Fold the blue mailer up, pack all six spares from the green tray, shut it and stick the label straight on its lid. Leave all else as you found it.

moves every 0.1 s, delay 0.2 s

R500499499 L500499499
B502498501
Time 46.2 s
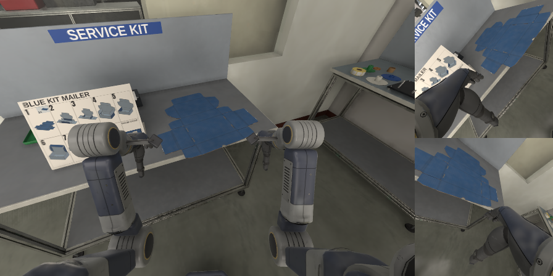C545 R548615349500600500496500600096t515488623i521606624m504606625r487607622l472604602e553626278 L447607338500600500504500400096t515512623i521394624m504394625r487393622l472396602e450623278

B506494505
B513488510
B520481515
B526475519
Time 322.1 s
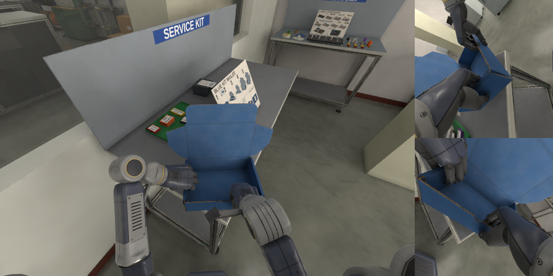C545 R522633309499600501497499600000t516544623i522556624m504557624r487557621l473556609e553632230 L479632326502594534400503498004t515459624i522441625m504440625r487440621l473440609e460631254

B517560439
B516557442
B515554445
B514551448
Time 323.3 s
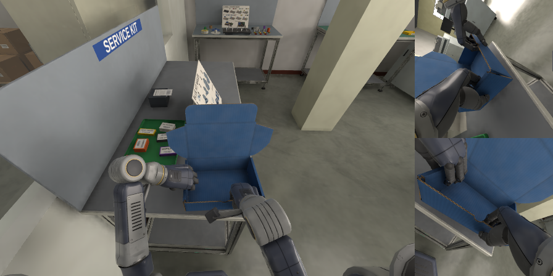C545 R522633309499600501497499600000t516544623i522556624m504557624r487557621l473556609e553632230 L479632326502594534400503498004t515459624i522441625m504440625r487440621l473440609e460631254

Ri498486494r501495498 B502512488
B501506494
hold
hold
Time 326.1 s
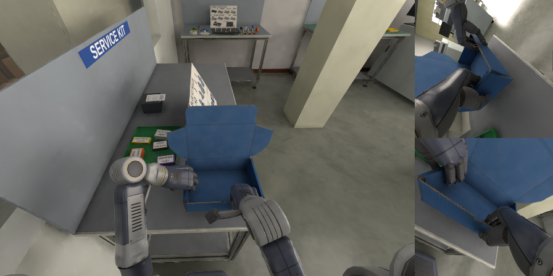C545 R521635309499600501497499600000t515544623i521556625m504557624r488557621l473556609e552631227 L479634326502594534400503498004t515459624i522441625m504440625r488440621l473440609e458631253

R500513500 L500512499
R500510500 L500509500
R500506499 L500506500
hold
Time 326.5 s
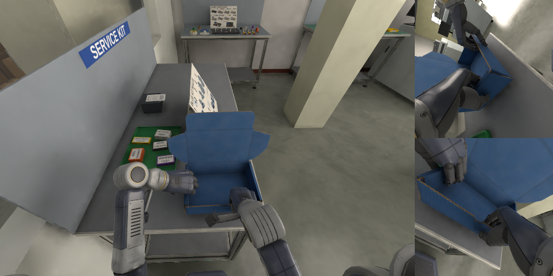C545 R521642309499600501497499600000t515544623i521556624m504557624r488557621l473556609e552629221 L479640326502594534400503498004t515459624i522441625m504440625r488440621l473440609e455632249

L500500498
hold
hold
hold
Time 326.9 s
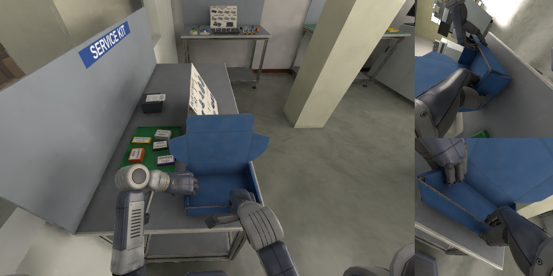C545 R521643309499600501497499600000t515544623i521556625m504557624r488557621l473556609e552629220 L479642326502594534400503498004t515459624i522441625m504440625r488440621l473440609e454633247

hold
hold
L500498499
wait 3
R500501500 L500500499
R500503500 L500502499r500505498
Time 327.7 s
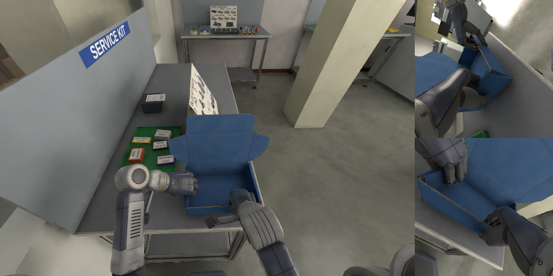C545 R521643309499600501497499600000t515544623i521556625m504557624r488557621l473556609e552629220 L479642326502594534400503498004t515459624i522441625m504440625r488440621l473440609e454633248

R500504499 L500503499
R501503499 L500503498
R501502499
L500500499
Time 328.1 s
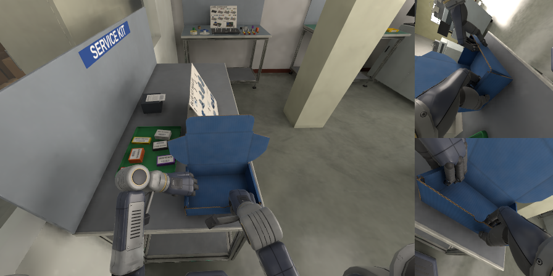C545 R521645309499600501497499600000t515544623i521556625m504557624r488557621l473556609e552628219 L479643326502594534400503498004t515459624i522441625m504441625r488441621l473440609e454633247

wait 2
R503499499 L503499499
R507498499 L507498500
R514497500m501493497r500496499l499497499 L514497500
R520498500 L520498500
